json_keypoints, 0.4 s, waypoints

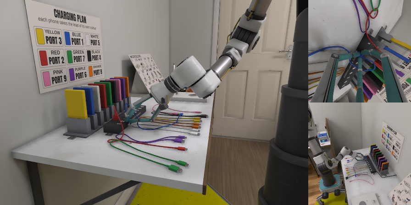R 528 -103 35, 76 -2 -64, 64 -3 76, 9, tips 0 -5 199, 13 5 200, -11 8 200. Base. Camera 214 562 286, 30 -92 -25, -95 -30 -2
{"arm": {"points": [435.9, -101.0, 112.0, 518.2, -102.6, 23.5, 537.0, -103.5, 45.8], "thumb": [0.0, -5.4, 199.1], "index": [12.8, 4.8, 200.3], "middle": [-11.2, 8.3, 200.3]}, "base": [0.0, 0.0, 0.000]}

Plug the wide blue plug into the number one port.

{"arm": {"points": [442.9, -101.2, 111.3, 528.3, -103.1, 26.4, 541.2, -103.7, 41.8], "thumb": [0.0, 3.2, 197.0], "index": [6.8, 3.7, 199.2], "middle": [0.9, 10.2, 197.2]}, "base": [0.3, 0.0, 0.000]}
